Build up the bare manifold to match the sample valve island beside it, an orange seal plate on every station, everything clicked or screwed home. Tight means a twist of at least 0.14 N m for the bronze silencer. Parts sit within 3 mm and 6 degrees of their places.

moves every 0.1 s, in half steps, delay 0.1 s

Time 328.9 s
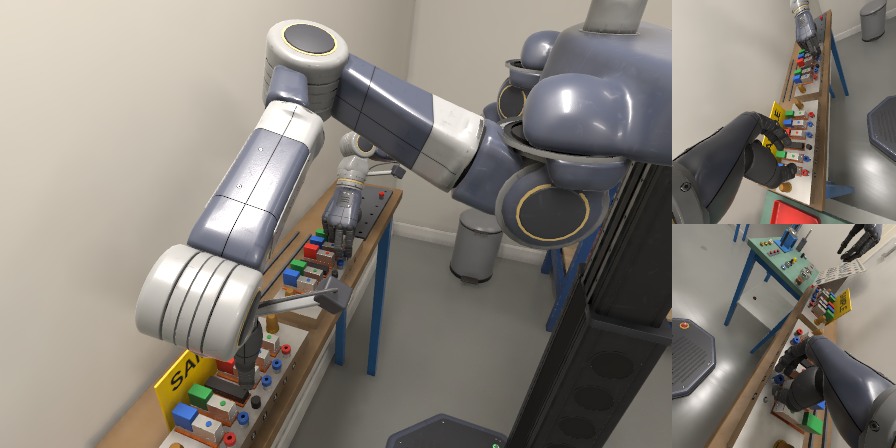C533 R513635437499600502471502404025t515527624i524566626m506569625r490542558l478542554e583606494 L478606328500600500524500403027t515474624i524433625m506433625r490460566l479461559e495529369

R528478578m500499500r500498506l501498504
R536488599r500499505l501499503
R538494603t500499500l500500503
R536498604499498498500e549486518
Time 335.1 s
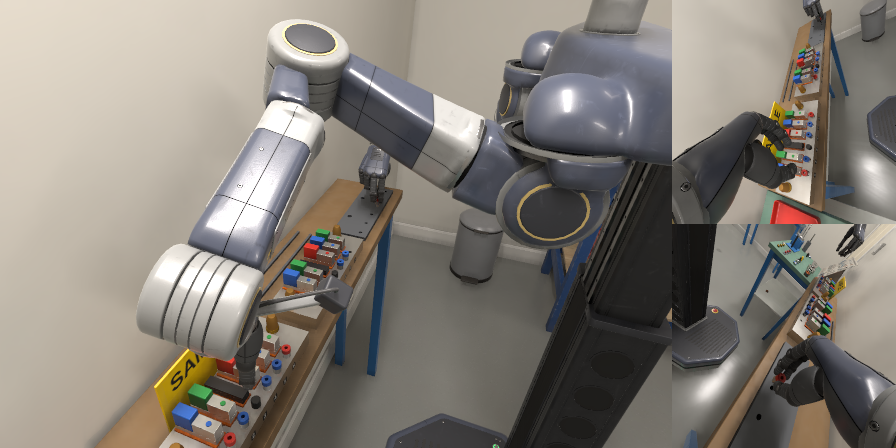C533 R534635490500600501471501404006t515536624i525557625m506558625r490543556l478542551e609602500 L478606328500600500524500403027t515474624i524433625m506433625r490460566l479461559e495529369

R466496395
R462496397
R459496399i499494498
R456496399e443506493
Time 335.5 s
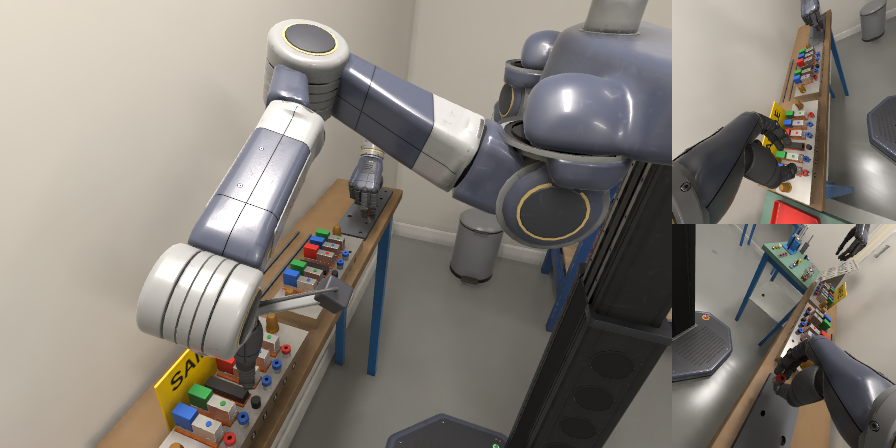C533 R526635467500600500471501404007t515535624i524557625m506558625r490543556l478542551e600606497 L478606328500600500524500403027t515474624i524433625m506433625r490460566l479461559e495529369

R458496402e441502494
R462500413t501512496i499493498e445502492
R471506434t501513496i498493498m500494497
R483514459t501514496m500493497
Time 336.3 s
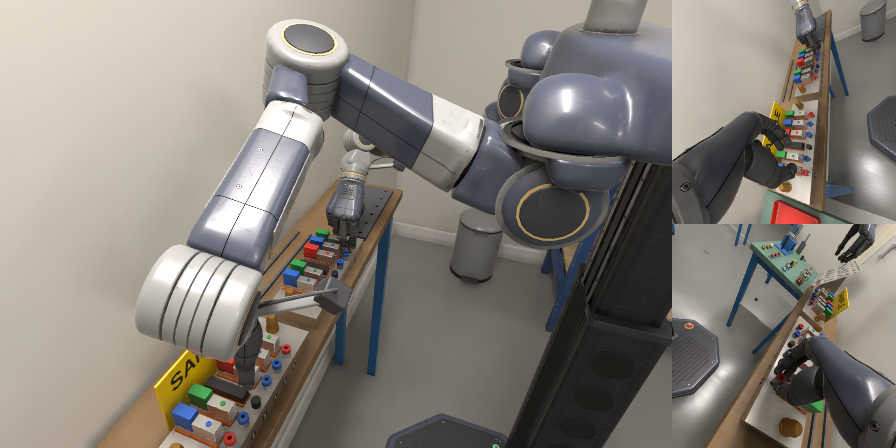C533 R515637443500600500471500404006t515536624i524557626m506558626r490543556l478542551e588607494 L478606328500600500524500403027t515474624i524433625m506433625r490460566l479461559e495529369

hold
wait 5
R503500501
hold
hold
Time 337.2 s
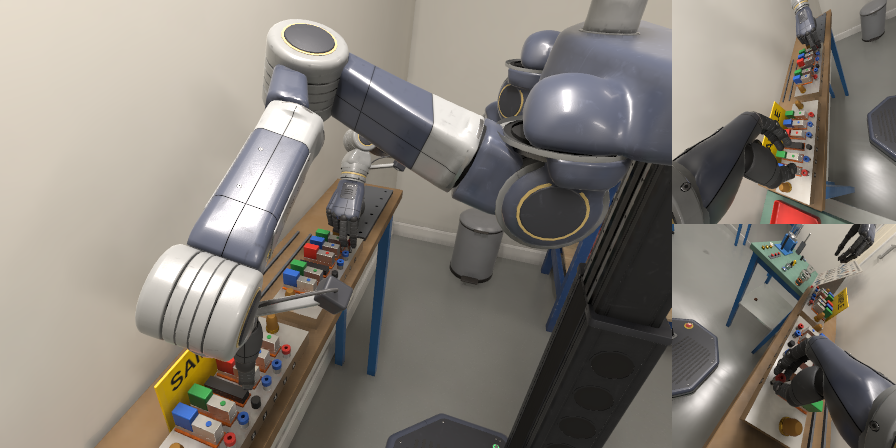C533 R515637443500600500471500404006t515536624i524557626m506558625r490543556l478542551e588608494 L478606328500600500524500403027t515474624i524433625m506433625r490460566l479461559e495529369

R501502502
R501504502
R503504501
R504504500
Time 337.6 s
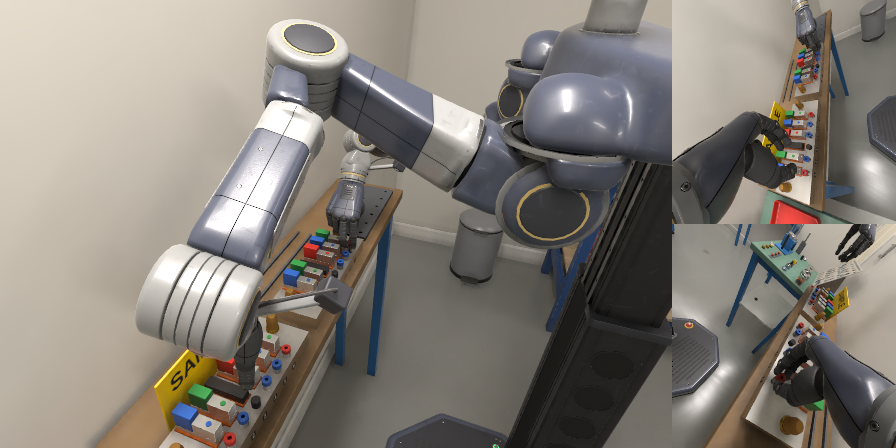C533 R515638444500600500471500404006t515536624i524557626m506558625r490543556l478542551e588608494 L478606328500600500524500403027t515474624i524433625m506433625r490460566l479461559e495529369

R503506501
R503506501
hold
hold
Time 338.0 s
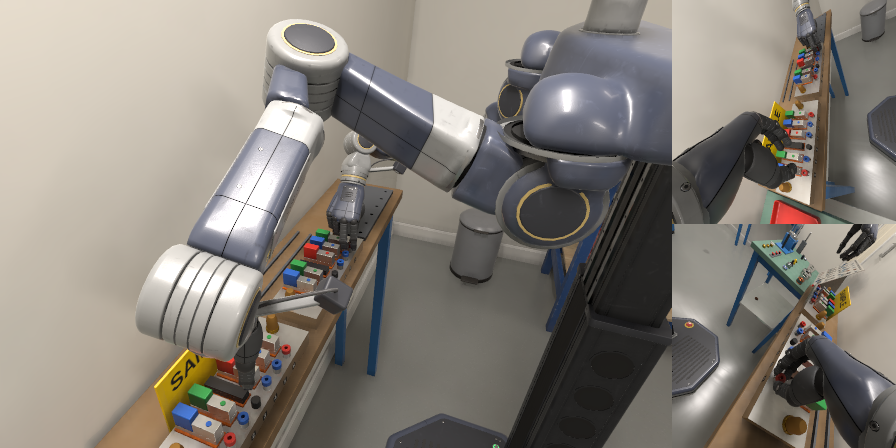C533 R515639444500600500471500404006t515536624i524557626m506558625r490543556l478542551e589608493 L478606328500600500524500403027t515474624i524433625m506433625r490460566l479461559e495529369

hold
R501500502t500504499i499497499m500498499
Rt500501500i500499500m500499500
Rt500499500i500502500m500501500
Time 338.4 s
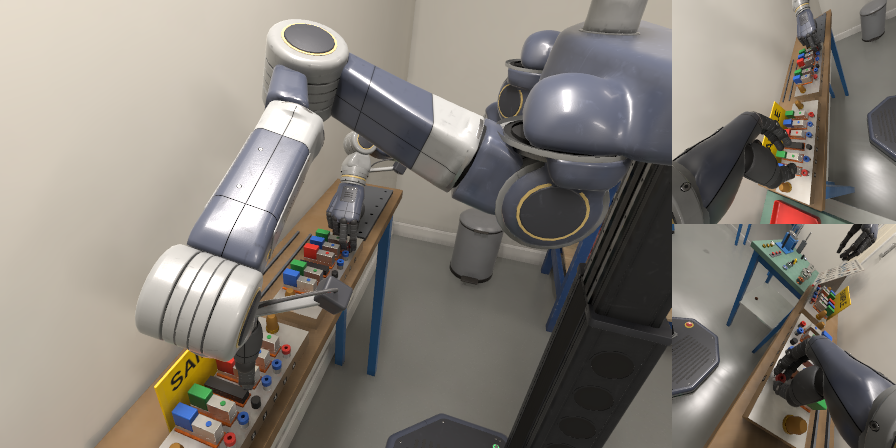C533 R515639444500600500471500404008t515535624i524557626m506558626r490543556l478542551e589608493 L478606328500600500524500403027t515474624i524433625m506433625r490460566l479461559e495529369

Rt500498500i500503500m500503500
R503500501t500497500i500504500m500504500
Rt500495500i500506500m500505500r500499502l500499501
Rt500497500r500497503l501497503
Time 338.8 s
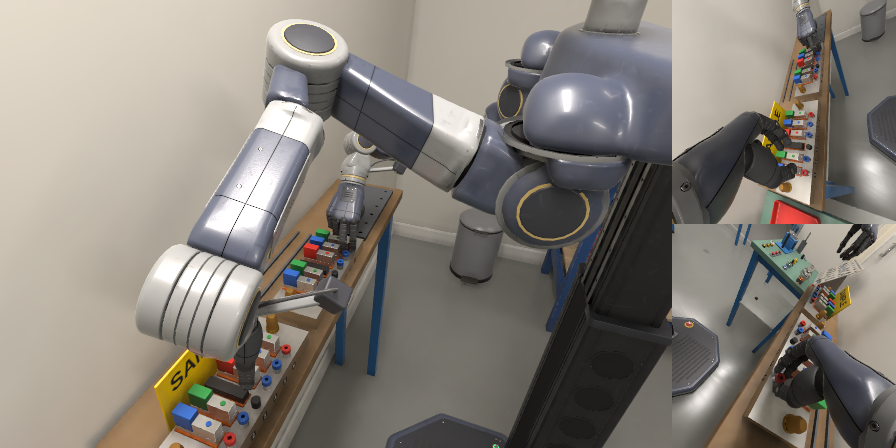C533 R515640444500600500471500404015t515531625i525562626m506562626r490542556l478542551e589608493 L478606328500600500524500403027t515474624i524433625m506433625r490460566l479461559e495529369

Ri499502500r500498506l500499504
R502496499m501501500r500499504l500499503
R502480499r500500503l500501504
R499464498r500500502l501499504
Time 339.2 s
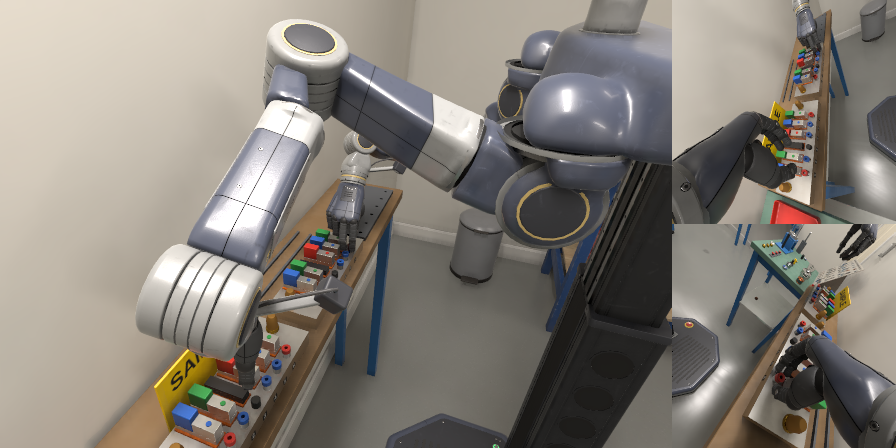C533 R515638444500600500471500404019t515530624i524564626m506564626r490540562l478540556e588608494 L478606328500600500524500403027t515474624i524433625m506433625r490460566l479461559e495529369

R496464498r500500502l501499504
R496472498r500500502
R499484498r500500502
Rr500500502
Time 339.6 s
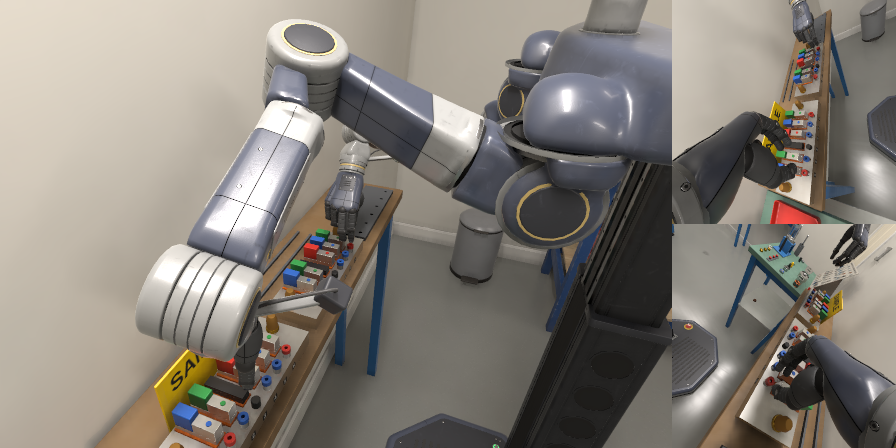C533 R514632444500600500471500404019t515530624i524564626m507564625r490540564l479539559e586606495 L478606328500600500524500403027t515474624i524433625m506433625r490460566l479461559e495529369

R503498501
hold
Ri500501500
Rt515506500i501509501m500505502r500500502
Rt538523491i503540497m500528505r499500516l500499504
Rt548541476i503562484m499559497r496526548l496508529
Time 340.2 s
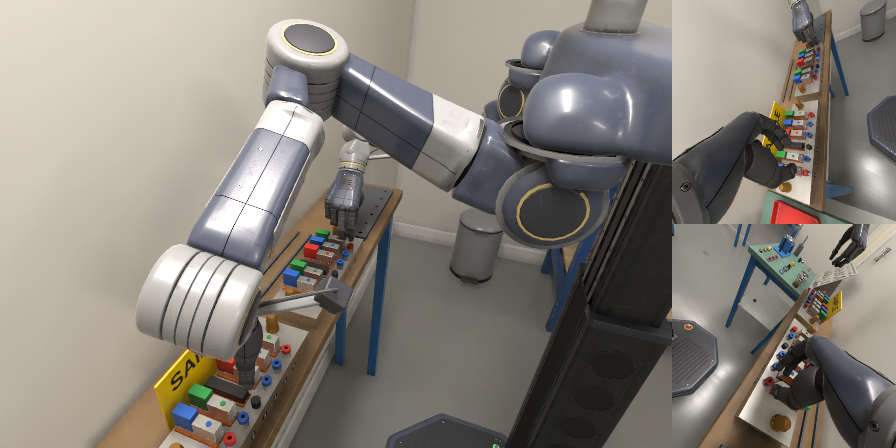C533 R514632444500600500471500404021t524532625i524570627m507567627r490540567l479539560e586605495 L478606328500600500524500403027t515474624i524433625m506433625r490460566l479461559e495529369

Rt535553462i501560476m498572482r493577547l488542544
Rt503554457i500539476m498558473r493598516l479576524
Rt488538469i500518485r496574487l484574496
Rt491517486i500505496m499507494l493537487
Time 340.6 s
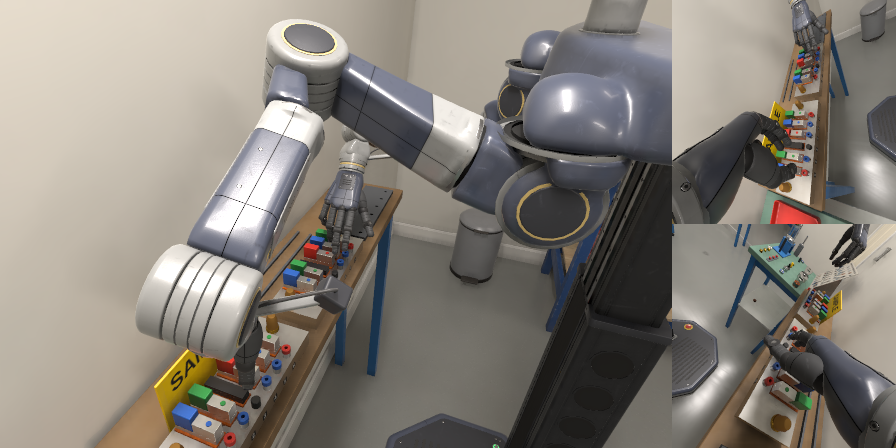C533 R514632444500600500471500404030t562599577i526640601m505649606r483632609l460608598e585605495 L478606328500600500524500403027t515474624i524433625m506433625r490460566l479461559e495529369

Rt496501501i497493507m499492507r500510491l499511492
Rt499485511i491462525m499454521r501483510l500495504
Rt490471514i491430527m500411503r504430513l506465514
Rt479459508i495420514m502409465r507404480l515429497
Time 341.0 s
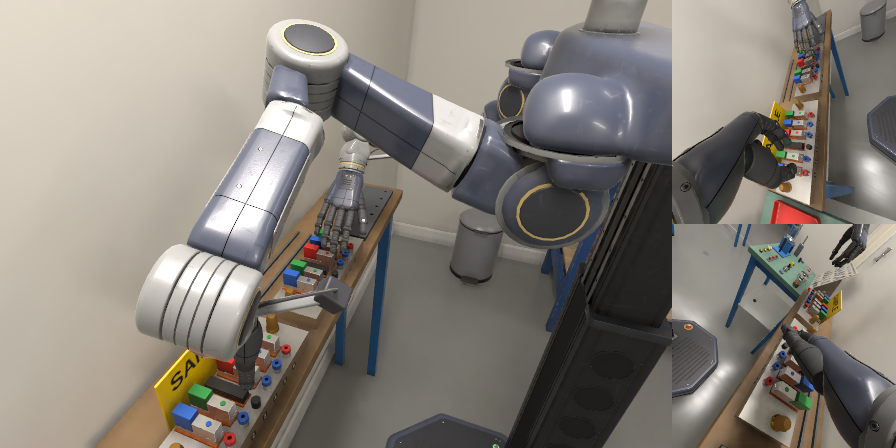C533 R514632444500600500471500404000t554590586i518605624m503600626r484613617l460607598e586605495 L478606328500600500524500403027t515474624i524433625m506433625r490460566l479461559e495529369

Rt468455495i499448502m503444453r506426454l517432468
Rt475468493m502483468r504470454l507460457
Rt486483495i500494498
Rt494497498m500499494r500500492
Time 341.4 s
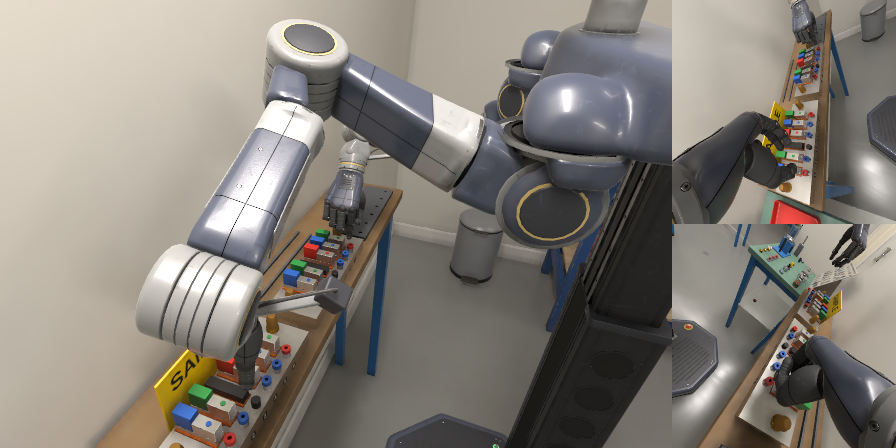C533 R514632444500600500471500404000t523546582i517553626m506544579r490540569l477539563e586605495 L478606328500600500524500403027t515474624i524433625m506433625r490460566l479461559e495529369

R503502501t498498499i500495499m500500495l501500497
R504510502i500496499
R506516506t499498499i501496499
R506518506i500499500
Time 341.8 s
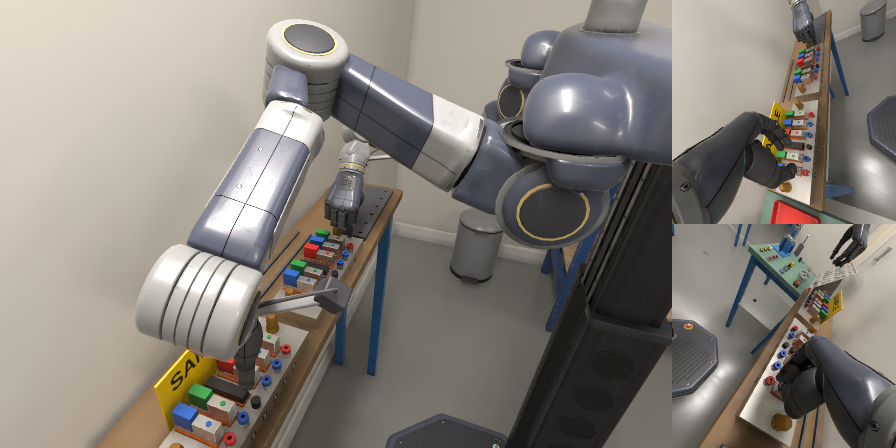C533 R514634445500600500471500404000t521544581i517548624m506544574r490540566l478539560e587606495 L478606328500600500524500403027t515474624i524433625m506433625r490460566l479461559e495529369

R506516506
R504514502
R502512499
R502512499e501498502
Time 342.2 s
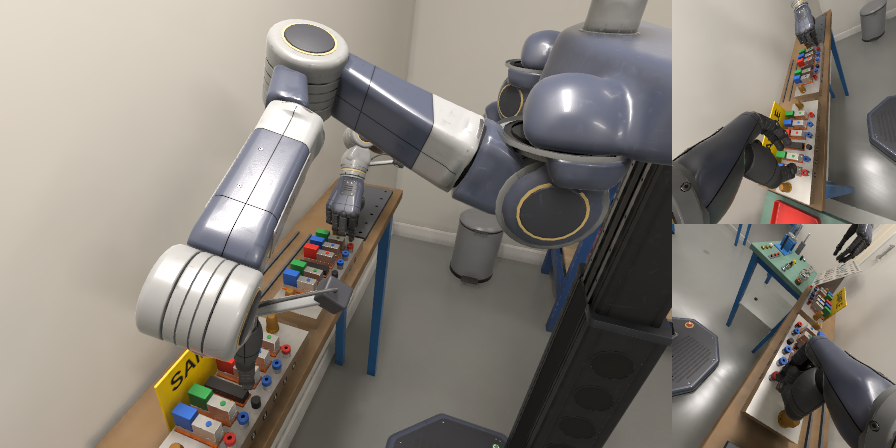C533 R514637446500600500471500404000t521544580i517548625m506544574r490540566l478539560e588608494 L478606328500600500524500403027t515474624i524433625m506433625r490460566l479461559e495529369

R502510499
hold
R503508501
Ri500502501
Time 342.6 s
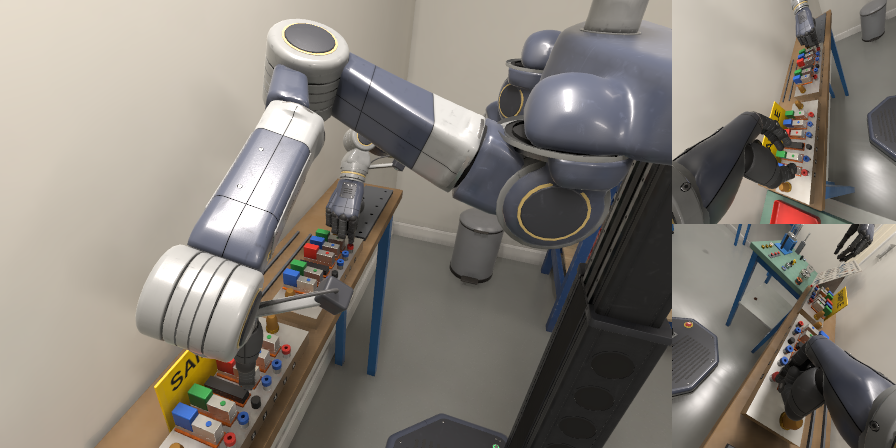C533 R514638445500600500471500404000t521544580i518546624m506544574r490540566l478539560e589607494 L478606327500600500524500403027t515474624i524433625m506433625r490460566l479461559e495529369

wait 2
R500494496i499503501
R498482488i499504501
R488484467i499502501
R485494453i500501500
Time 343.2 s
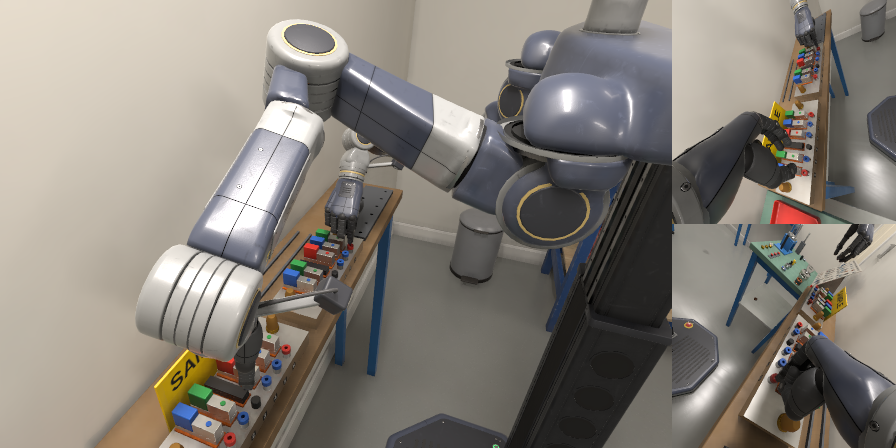C533 R513636443500600500471500404000t521544580i517548624m506544574r490540566l478539560e585607494 L478606328500600500524500403027t515474624i524433625m506433625r490460566l479461559e495529369

R487504461i500501500
R493508476i500499500
R500510491
R502512499
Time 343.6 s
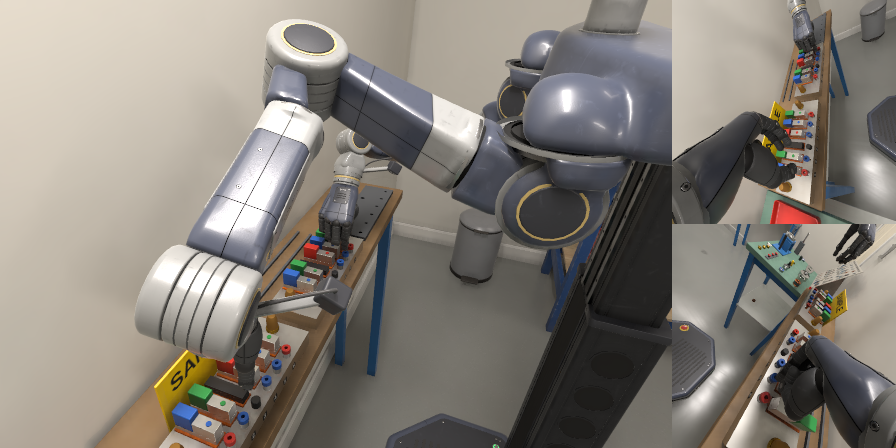C533 R510637436500600500471500404000t521544580i517548625m506544574r490540566l478539560e582607492 L478606327500600500524500403027t515474624i524433625m506433625r490460566l479461559e495529369

R501512502
R501512502
R502512503
Ri500502501
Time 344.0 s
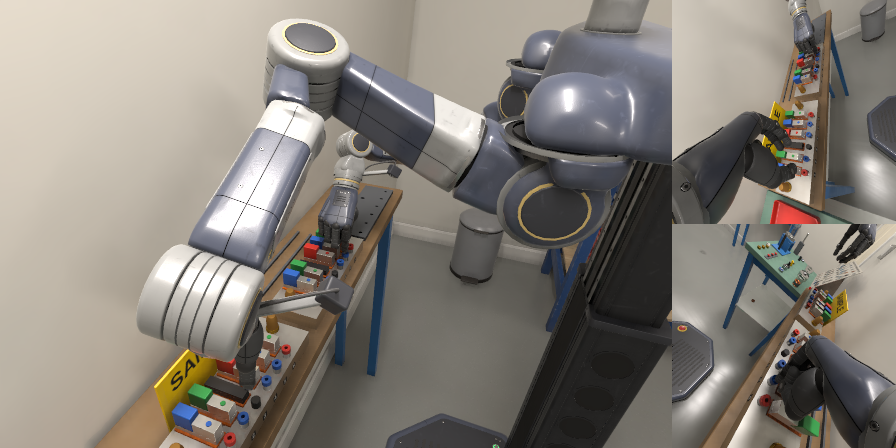C533 R510638435499600500471499404000t521544580i518546624m506544574r490540566l478539560e582608492 L478606327500600500524500403027t515474624i524433625m506433625r490460566l479461559e495529369

R503512505i499503501
Ri499504501
hold
hold
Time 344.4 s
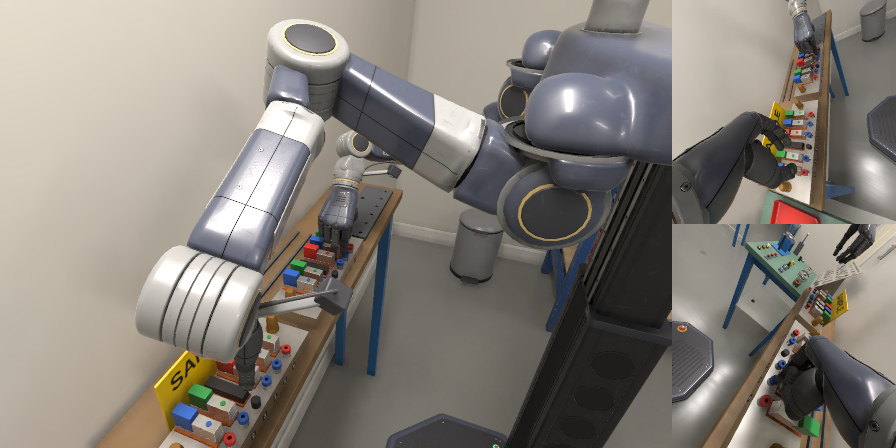C533 R510638436500600500471499404000t521544580i518546624m506544574r490540566l478539560e582608492 L478606327500600500524500403027t515474624i524433625m506433625r490460566l479461559e495529369

hold
R504494502i499503501
R502478496
R492476466i499503501e467486503
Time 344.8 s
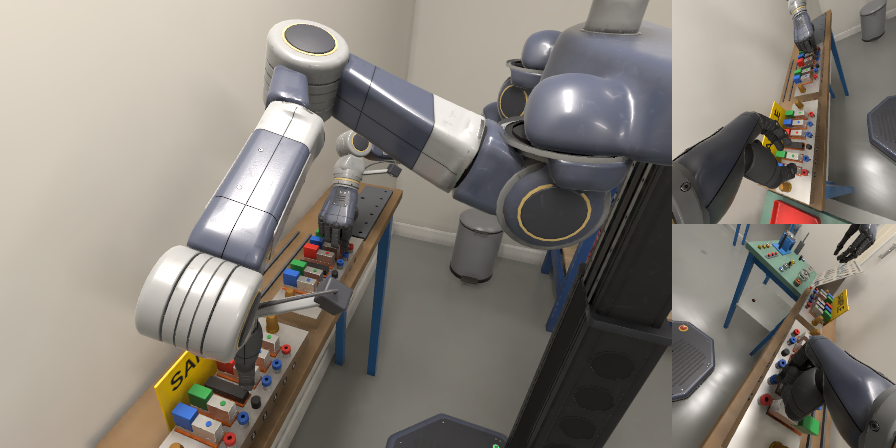C533 R510635435500600500471500404000t521544580i517547624m506544574r490540566l478539560e581607492 L478606328501600500524500403027t515474624i524433625m506433625r490460566l479461559e495529369

R479484436i500502501e448486493
R475494420i500501500e440490479
R473498421e443492473
R478502430e451492475
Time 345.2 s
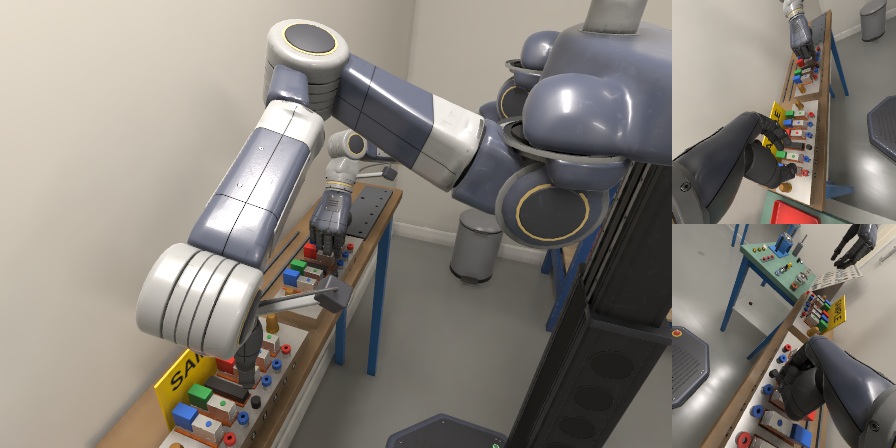C533 R504634418500600501471501404000t521544580i517548624m506544574r490540566l478539560e569604489 L478606327500600500524500403027t515474624i524433625m506433625r490460566l479461559e495529369

R484506444
R491510468
R497514490
R502514499
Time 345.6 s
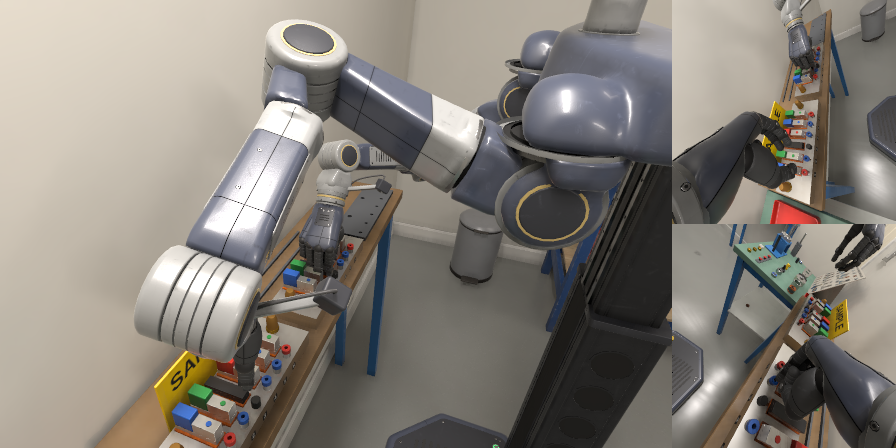C533 R502636412500600500471500404000t521544580i517548624m506544574r490540566l478539560e564604485 L478606327500600500524500403027t515474624i524433625m506433625r490460566l479461559e495529369

R502512499
R502510499i499503501
R503512501
R503512501i499504502
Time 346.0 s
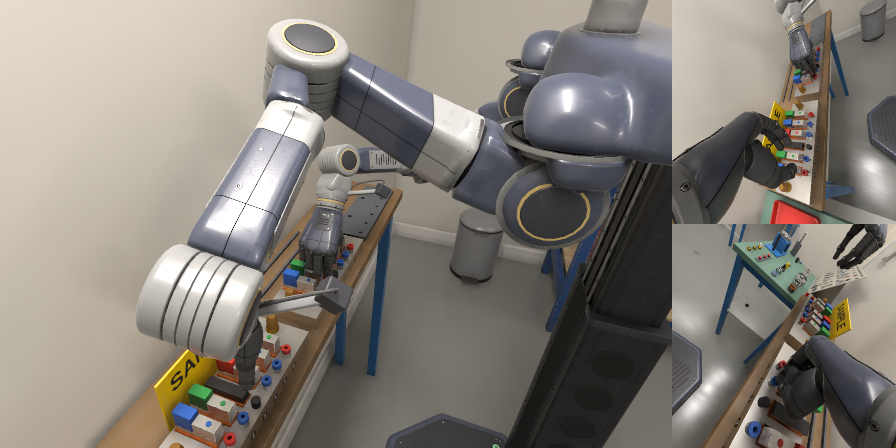C533 R502638411500600500471500404000t521544580i518546624m506544574r490540566l478539560e564605485 L478606327500600500524500403027t515474624i524433625m506433625r490460566l479461559e495529369

Ri499504502
R504512502i499503501
hold
Ri499503501
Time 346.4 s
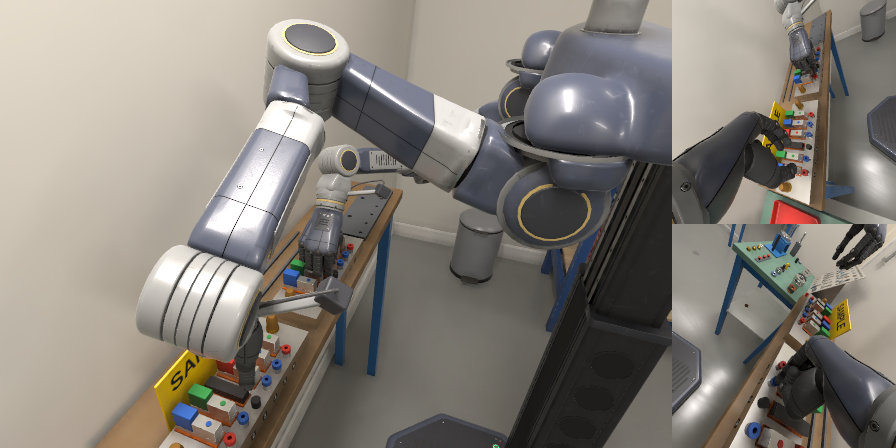C533 R501638411500600500471499404000t521544580i518545623m506544574r490540566l478539560e564605485 L478606327500600500524500403027t515474624i524433625m506433625r490460566l479461559e495529369

Ri500502501
Ri499503501
Ri499504501
R504508502i499506502 Lt500504500i500495500m500495500
R504490502i499505502 Lt500513500i500487500m500487500
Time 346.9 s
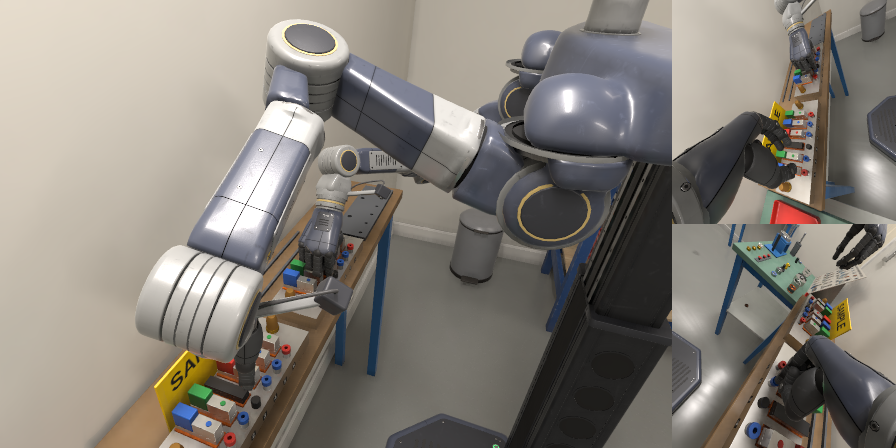C533 R501638411500600500471500404000t521543580i518544623m506544574r490540566l478539560e564605485 L478606327500600500524500403027t515474624i524433625m506432625r490460566l479461559e495529369

R504464502i499506502 Lt500520500i500480500m500480500
R503430501 Lt500525500i500477500m500476500
R507410508500502500500i500499500 Lt500526499i500475500m500474500
R521420536500508500500e502470531 Lt500519498i500483499
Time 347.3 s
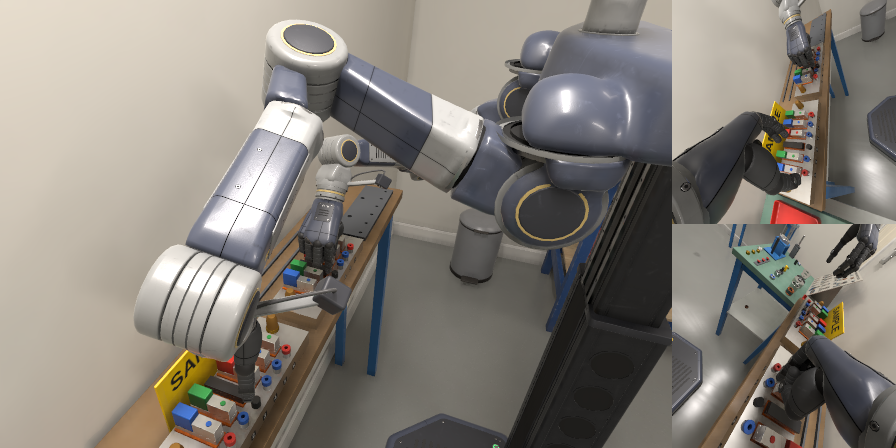C533 R502628412500600500471500404000t521544580i517550625m506544574r490540566l478539560e560600487 L478606328501600500524500403075t515498625i524408626m506408625r490460566l479461559e495529369

R533440571500516500500 Li500491499m500490500
R540462590500520500500 Li500497499
R542480598500522500500 Li500499500m500499500
R543490600499522498500e584514530
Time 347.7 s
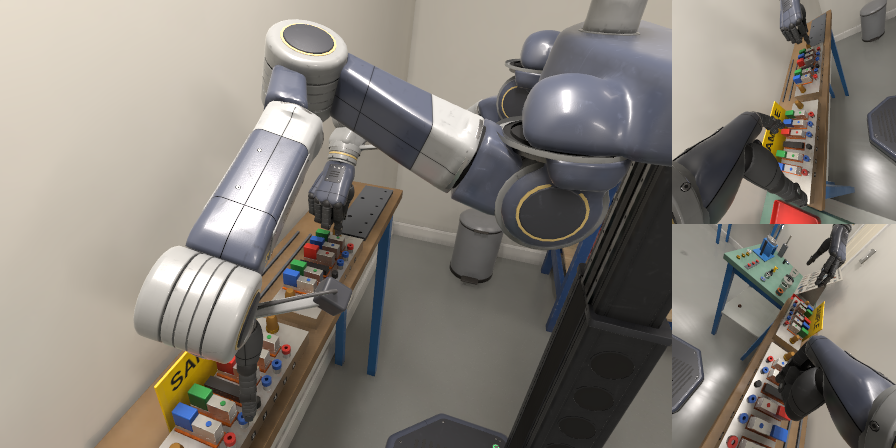C533 R508616427499600500459500409000t521544580i517547624m506544574r490540566l478539560e573600495 L478606327500600500524500403096t515512623i524395624m506394626r490460566l479461559e495529369

R545494599501522497500e585512523
R544494597502522499500e582512515
R541492596500522500500e578510508
R543492595500522500500e574506504
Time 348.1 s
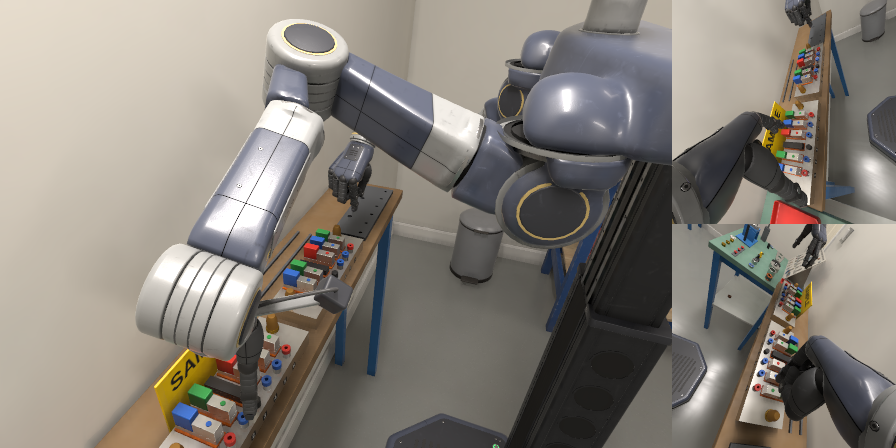C533 R517614449499600500444500417000t521544580i517547624m506544574r490540566l478539560e592603499 L478606328501600500524500403096t515512623i524394624m506394625r490460566l479461559e495529369

R545492594502522499500
R545490594501522497500
R544488593499522498500
R540492586502520499500
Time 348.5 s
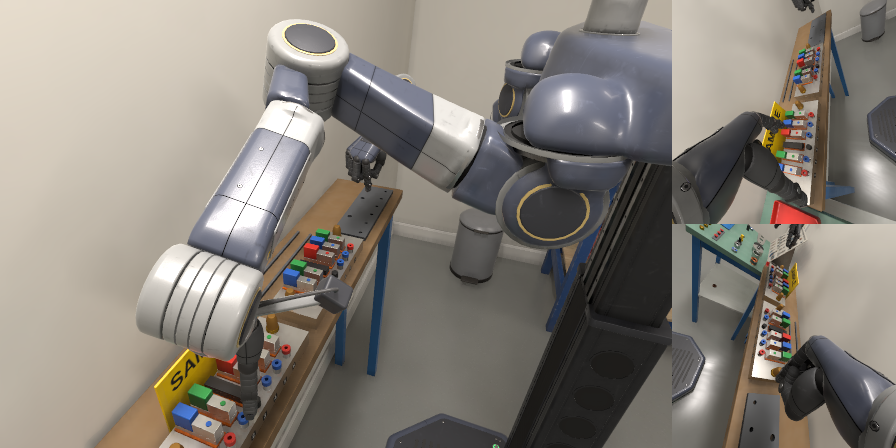C533 R528612473500600499429499430000t521544580i517547624m506544574r490540566l478539560e607605498 L478606328500600500524500403096t515512623i524394624m506394625r490460566l479461559e495529369

R533496571502516499500
R524496551502512499500e526492501
R514494533502508499500e516490504
R507496517e506494503
